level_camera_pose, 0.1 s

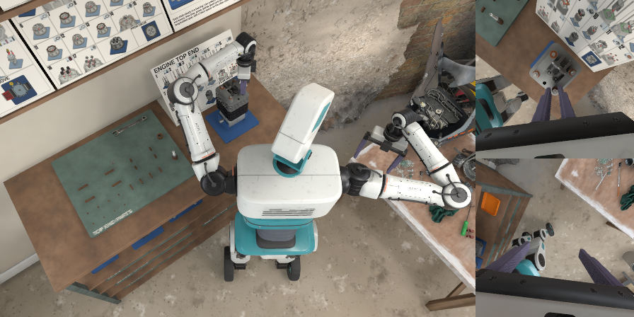R 569 1286 634, -10 98 -18, 87 0 -49, 128. L 46 1203 932, 0 100 0, 5 0 100, 18. Base. Camera 1465, 2 89 45, 100 -2 0
R642822408490598482587500451128 L511801483500600500505500600018 B500500500

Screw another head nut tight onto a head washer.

L511801483500600500505500600000
